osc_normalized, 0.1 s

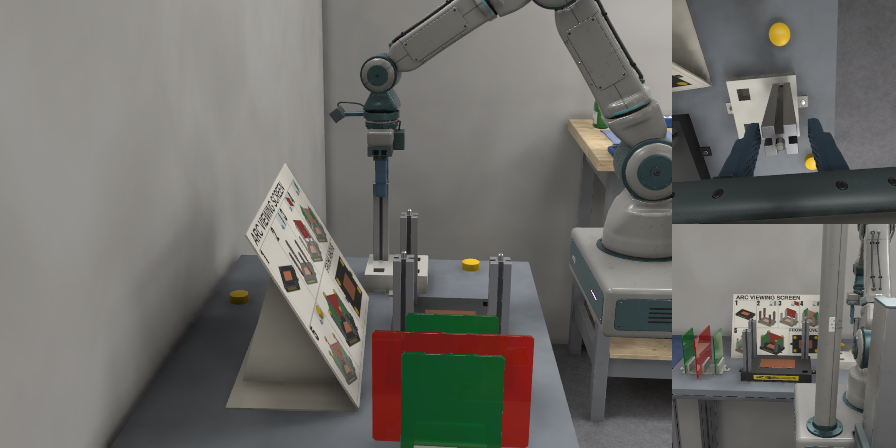R 553 -58 185, -1 0 -100, -4 -100 0, 46. Base. Camera 495 1586 619, 9 -95 -30, -100 -9 -2

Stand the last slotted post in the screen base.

[0.002, 0.003, -0.030, 0.000, 0.000, 0.000, 0.17, 0.000, 0.000, 0.000]
